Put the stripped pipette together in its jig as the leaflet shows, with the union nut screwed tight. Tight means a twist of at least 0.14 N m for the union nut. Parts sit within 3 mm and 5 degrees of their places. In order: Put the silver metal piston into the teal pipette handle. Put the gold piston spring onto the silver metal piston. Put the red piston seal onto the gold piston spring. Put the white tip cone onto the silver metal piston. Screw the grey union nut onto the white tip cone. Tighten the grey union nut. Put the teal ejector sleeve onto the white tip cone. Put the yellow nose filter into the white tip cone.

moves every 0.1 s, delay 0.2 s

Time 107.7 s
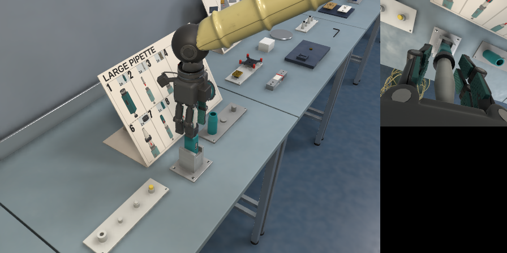C540 R499646429500600500541500591052e607537412

R500500499500447500500
R500500499500447500500
R500500499500447500500e507520518
R500500499500447500500
R500500500500451500500
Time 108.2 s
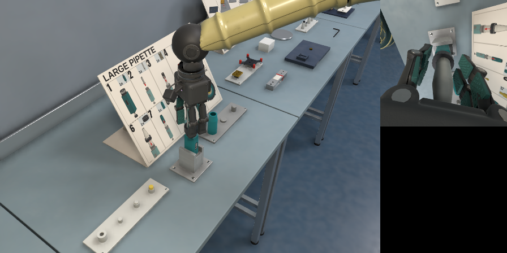C540 R499646429500600500435500576052e613551427

R500500500500470500500e503512509
hold
hold
hold
R500500499500500500490
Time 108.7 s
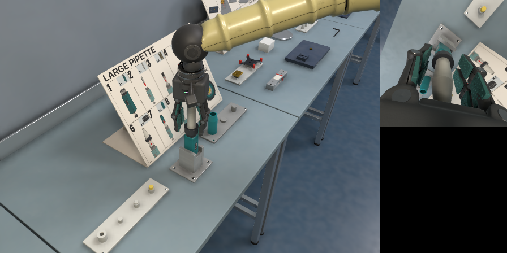C540 R499646429500600500404500528052e615556431

hold
hold
hold
R500499500500500500492
hold
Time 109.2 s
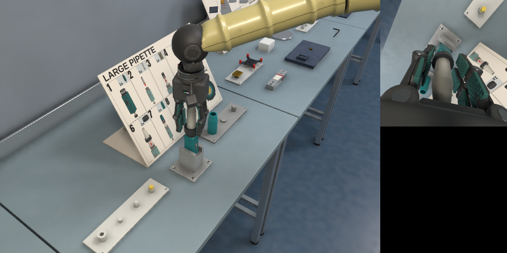C540 R499646429500600500404500528042e615556431

hold
hold
R500500499500500500496
hold
hold
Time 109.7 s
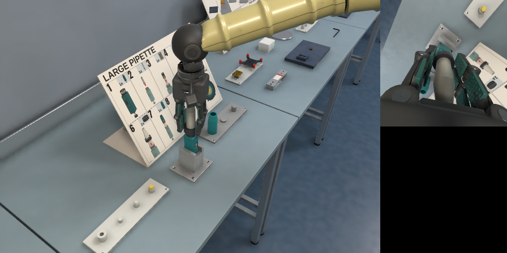C540 R499646429500600500404500528036e615556431

hold
R500499500500512500500
R500499500500525500500
R500499500500528500500
R499500499500526500500e497492494
R499499499500516500500
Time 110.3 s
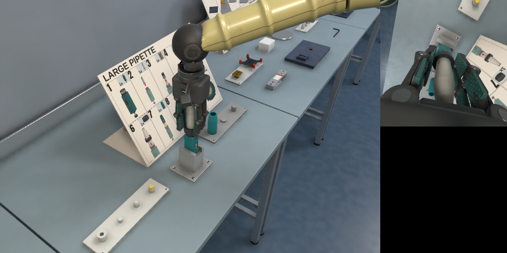C540 R499646429500600500414500550036e614554429

R500500500500506500508
R500500500500501500507
hold
hold
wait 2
R500500499500512500500
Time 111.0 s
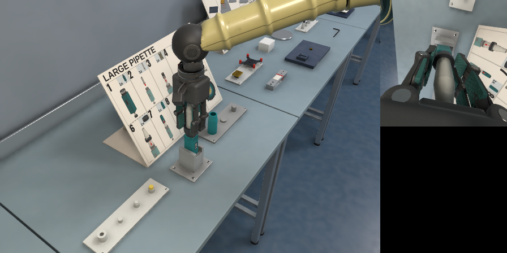C540 R499646430500600500425500566036e614551427

R500500499500525500500
R499500499500529500500e496491491
R499499499500526500500
R500499500500516500500
hold
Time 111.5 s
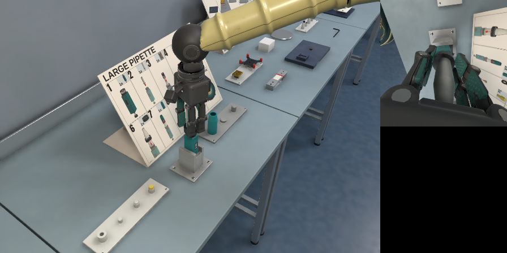C540 R499646429500600500451500587036e612548425

hold
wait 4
R499498500
hold
R500498499501501500500
R500498499
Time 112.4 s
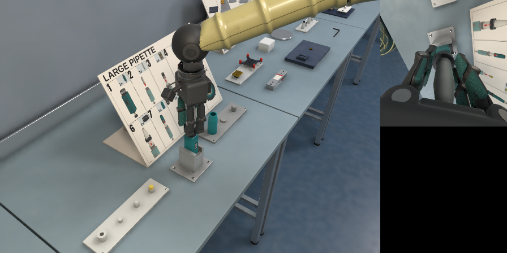C540 R499646430500600499459501591036e612547423

R500498499500502500500
R500498499500504500500
R500498499500505500500
R499498499500505500500
R499498499500504500500
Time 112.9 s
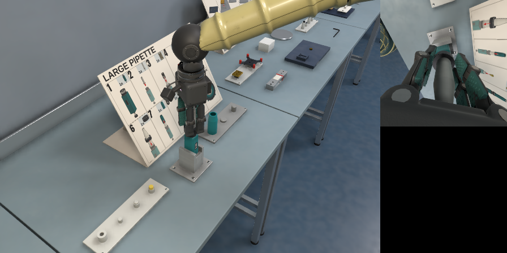C540 R499646429500600500463500593037e612546423

R500498500500503500500
hold
hold
R499498499500501500492
hold
hold
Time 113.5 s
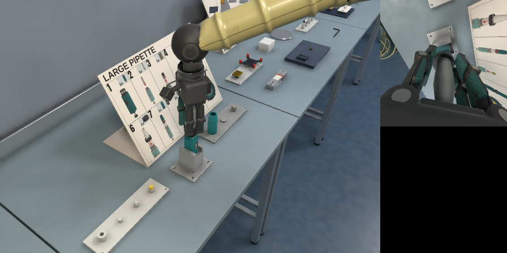C540 R499646429500600500466500594037e611546422

hold
R500499499500502501500
R500499499500503501500
R500498499500505500500
R500498499500506500500
hold
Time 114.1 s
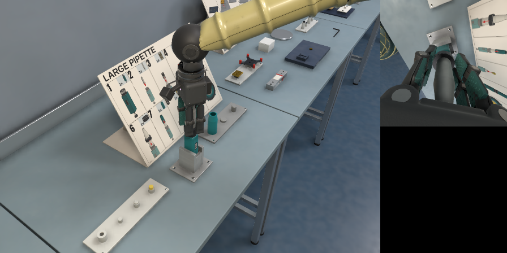C540 R499646429500600500466500594036e611546422

hold
R500498500500503500514
R500498500500503500511
hold
R500499498
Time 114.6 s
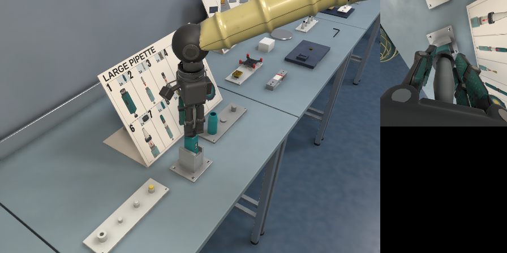C540 R499646429500600500469500595037e611545422

R500500499
R500497500
R500492500
R500484499e504497499
R500478499e505495499
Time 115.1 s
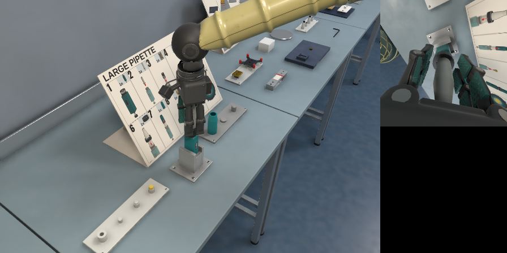C540 R499645429500600500472500596048e611545421

R500474500e506493497
R500470501e505491495
R500466500e506490494
R500465499e506490493
R501469499e505491494
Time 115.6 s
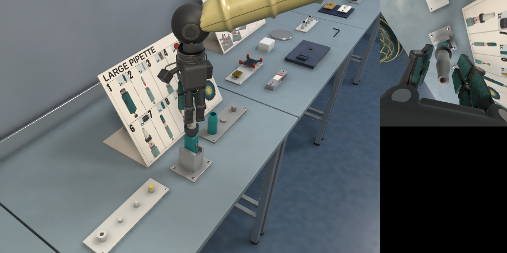C540 R499631430500600500472500596048e615540419

R501474500e504493495
R500485500
hold
hold
R500500500
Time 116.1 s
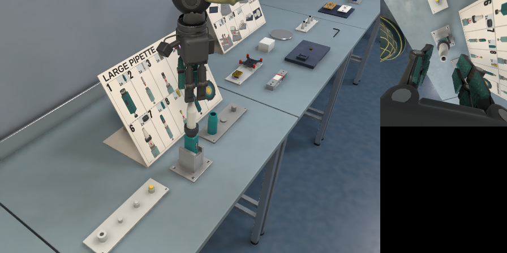C540 R500618430500600500472500596048e617537417

hold
hold
R499494500
R500488501
R505489508
R509493517
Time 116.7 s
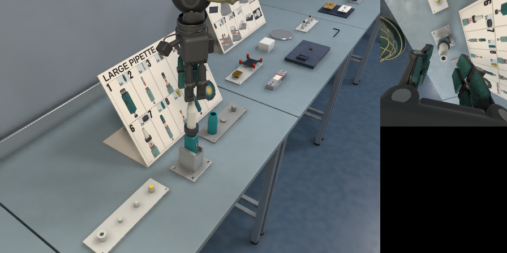C540 R499616430500600500472500596048e617536416

R512498526
R513502530e511508512
R514504531e512510513
R515506533e512510512
R516509535e512510513
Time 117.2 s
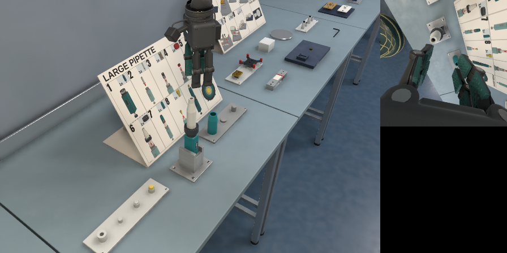C540 R505614442500600499472501596048e623539421

R517514535e511512514
R515524531
R511533526
R508539520
R506541514e501517512
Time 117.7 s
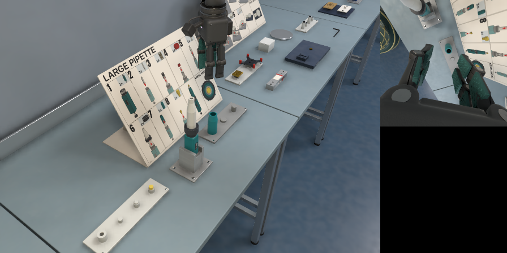C540 R514624460500600499472501596048e628547429

R505542508e500517512
R504542505e498515510
R502540502e496513508
R500537500e494513506
R500535499e494513506
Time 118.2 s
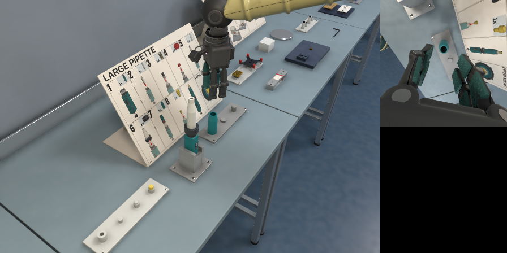C540 R517645467500600499472501596048e627554434

R500533498e495512506
R500528499e495510505
R499524499e495509503
R499519499e496507502
R500514499e497506502
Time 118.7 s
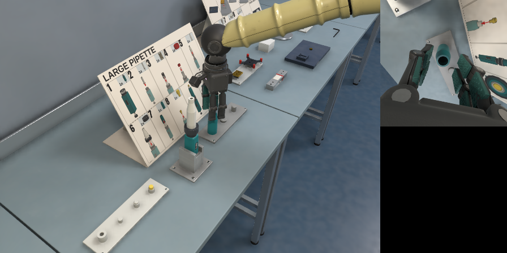C540 R517664467500600500472500596048e624561437

R500511499
R500509499
R500505499
R501502499
hold
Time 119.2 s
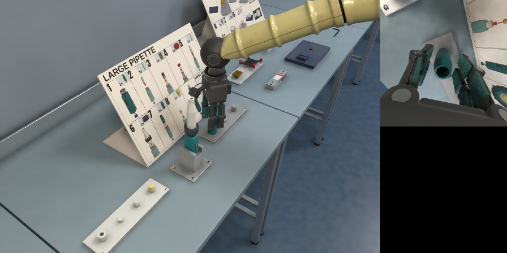C540 R517672466500600500472500596048e622564438

R500500500
hold
hold
R500499499500500500488
hold
hold
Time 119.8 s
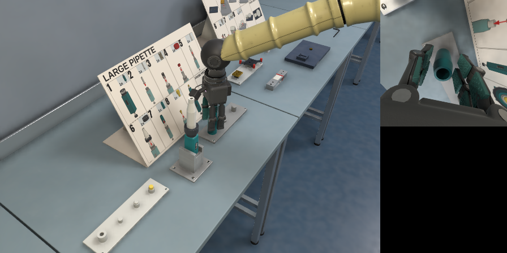C540 R517673467500600500472500596048e622564438

hold
R500500499500500500486
hold
hold
hold
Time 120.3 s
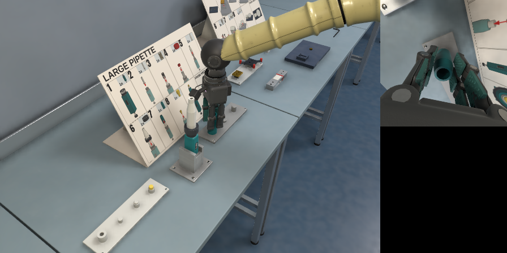C540 R517673466500600500472500596029e622564438

hold
R500499500500500500490
hold
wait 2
R499495499
R499490499
